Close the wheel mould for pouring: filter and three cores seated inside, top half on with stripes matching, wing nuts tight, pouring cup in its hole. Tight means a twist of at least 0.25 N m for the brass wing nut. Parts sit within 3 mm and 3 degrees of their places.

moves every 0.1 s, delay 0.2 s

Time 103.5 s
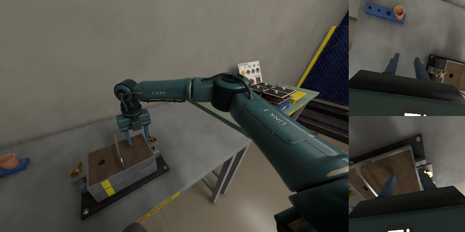C534 R465590337501600499585499553060e539530320 L373561287476589538584499555041e369542198

R529500497501486500500
R526500486500486500500
R520500477500486500500
R509500472499486499500
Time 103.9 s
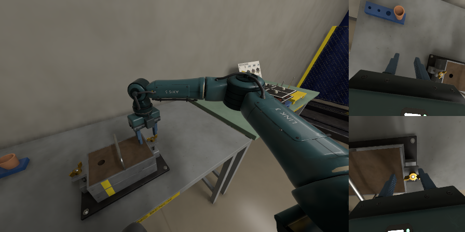C534 R476590336500600500571500570060e551530322 L373561287476589538584499555041e369542198

R498500472499486499500
R487500478499486499500
R480500486500485500500
R478500498500485500500
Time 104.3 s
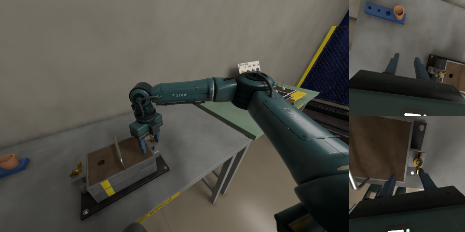C534 R476590325501600500555499584060e551530322 L373561287476589538584499555041e369542198

R481500508499486500500
R489500518499486501500
R499501523500485501500
R511501523501486500500
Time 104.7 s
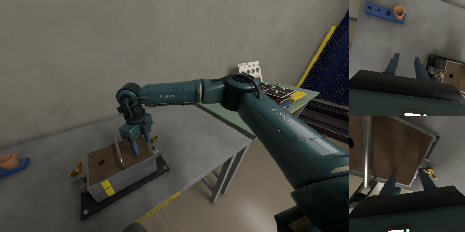C534 R469590328501600499535500594060e544531322 L373561287476589538583499555041e369542198

R520500519501486500500
R528500511500486500500e526498502
R531500500500486500500e531497501
R528500489500486500500e529498500
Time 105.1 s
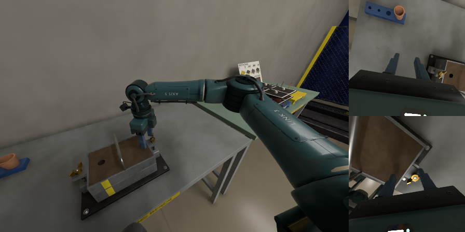C534 R476590335501600500514500599060e551532322 L373561287476589538584499555041e369542198

R520500480500485500500
R509500475500485500500
R498500475500486499500
R488500481499486499500
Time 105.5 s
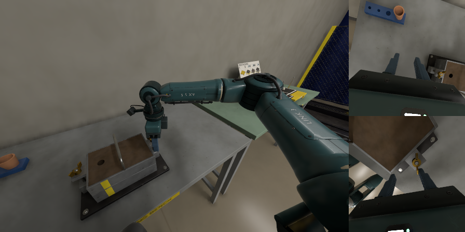C534 R484590328500600501492499600060e560531322 L373560287476589538584499555041e369542198

R481500489499486500500
R479501501499486500500
R481500512500485500500
R489500522500485501500
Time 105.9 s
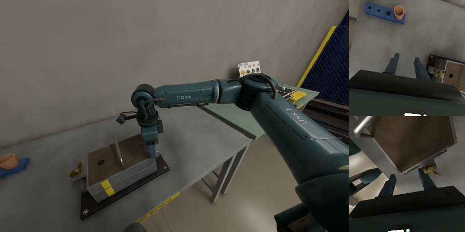C534 R477590324501600500469501595060e553531322 L373560287476589538583499555041e369542198

R499500527500486501500
R510501526500486501500
R520500522500486500500
R527500513500486500500
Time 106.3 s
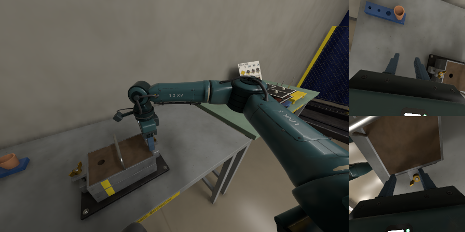C534 R477590333500600499451501587059e552533323 L373560287476589538584499555041e369542198

R530500503501486500500
R526500492501486500500
R519500483500486499500
R508500478499485499500
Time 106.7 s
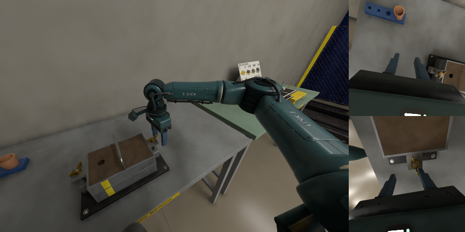C534 R488590335500600500433500575061e563534322 L373560287476589538584499555041e369542198

R498500477499485499500e498497500
R487500483500486500500e488496501
R479500492500486500500
R477500505500485500500
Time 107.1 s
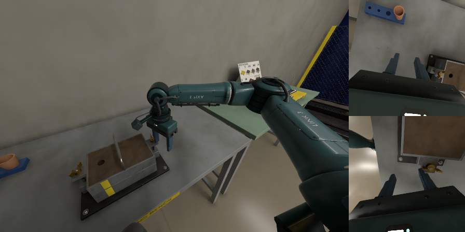C534 R488590327501600500419500558060e563533322 L373561287476589538584499555041e369542198

R479500515499485500500
R487501524500486500500
R496501529500486501500
R508500528500485501500
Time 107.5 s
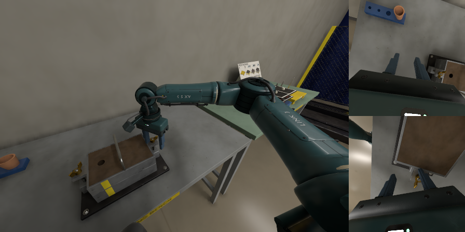C534 R480590332501600500408501539059e555534323 L373561287476589538583499555041e369542198

R516500524500486500500
R514500515501486500500
R506500503501486500500
R494500494501486500500
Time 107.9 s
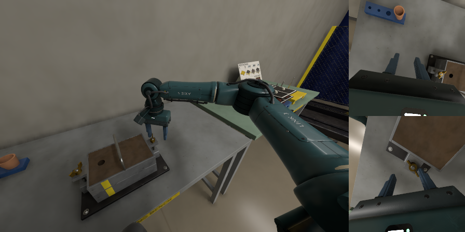C534 R485591342501600500401501515060e557535323 L373561287476589538584499555041e369542198

R485501490500487500500
R483506491500492500500
R487510493
R493507496
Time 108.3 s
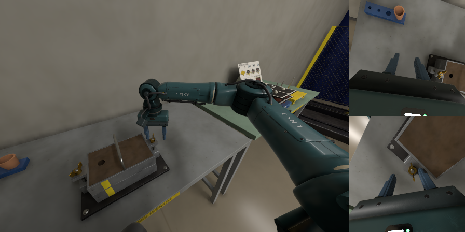C534 R479592338501600500400501500060e554536323 L373561287476589538583499555041e369542198

hold
hold
hold
R500500500500500500460
R500500500500500500460
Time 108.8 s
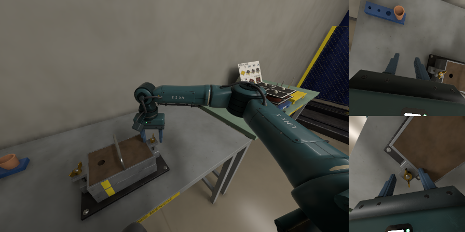C534 R478593337501600500400501501060e552537323 L373561287476589538584499555041e369542198

R500500500500500500460
R500500500500500500462
hold
hold
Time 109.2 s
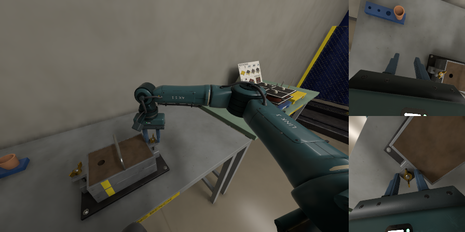C534 R478593337501600500400501501025e552537323 L373561287476589538584499555041e369542198

hold
hold
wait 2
R502500500500520500500
R502500500500541500500
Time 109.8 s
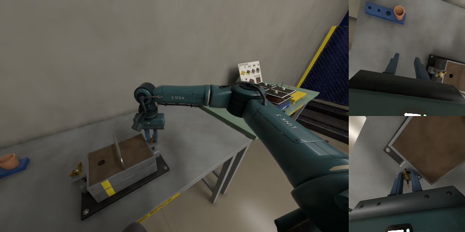C534 R478593337500600500400500504020e552537323 L373561287476589538584499555041e369542198

R502500500500550499500
R502500500500551499500e501494499
R502500500500551499500
R503500500500551499500
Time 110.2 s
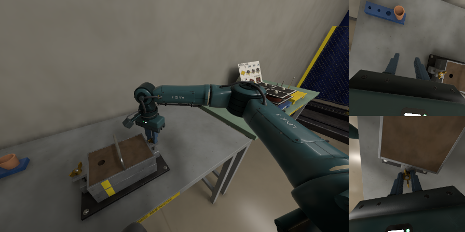C534 R477593338500600500428500569020e552536323 L373561287476589538584499555041e369542198

R503500500500551499500
R503500499500551499500
R503500499499551499500
R503500499499551499500
